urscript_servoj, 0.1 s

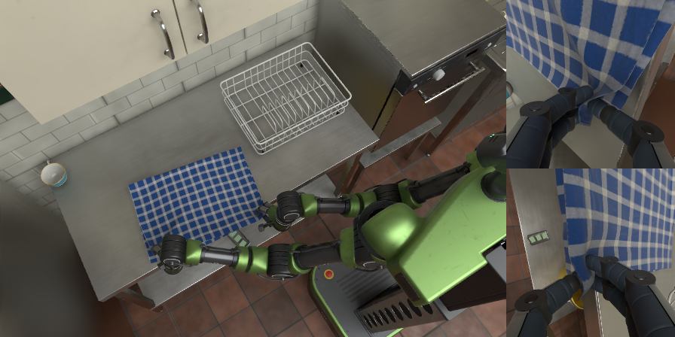R joints -65 35 73 6 -99 60, 413 362 925, 62 21 -75, 77 -3 63, 0, tips 0 -5 145, 12 2 147, -12 2 147. L joints 56 30 82 -9 -101 -53, 473 744 931, 62 25 -75, -78 8 -62, 0, tips 0 5 145, 12 -6 148, -12 -5 147. Torso joints 611. Camera 12 596 2360, 36 -19 -91, -51 -86 -3
servoj([-1.1358, 0.6133, 1.2741, 0.0968, -1.7215, 1.0466]) # right
rq_move(255) # right
set_thumb([0.000, -0.005, 0.145]) # right
set_index([0.012, 0.002, 0.147]) # right
set_middle([-0.012, 0.002, 0.147]) # right
servoj([0.9810, 0.5303, 1.4288, -0.1579, -1.7666, -0.9257]) # left
rq_move(255) # left
set_thumb([0.000, 0.005, 0.145]) # left
set_index([0.012, -0.006, 0.148]) # left
set_middle([-0.012, -0.005, 0.147]) # left
set_torso([0.611])

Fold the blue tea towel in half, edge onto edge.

servoj([-1.1831, 0.5935, 1.2903, 0.0988, -1.7103, 1.0676]) # right
set_thumb([0.000, 0.015, 0.133]) # right
set_index([0.012, -0.015, 0.138]) # right
set_middle([-0.012, -0.016, 0.138]) # right
servoj([1.0183, 0.5260, 1.4373, -0.1481, -1.7545, -1.0035]) # left
set_thumb([0.000, -0.018, 0.133]) # left
set_index([0.012, 0.013, 0.138]) # left
set_middle([-0.012, 0.013, 0.138]) # left
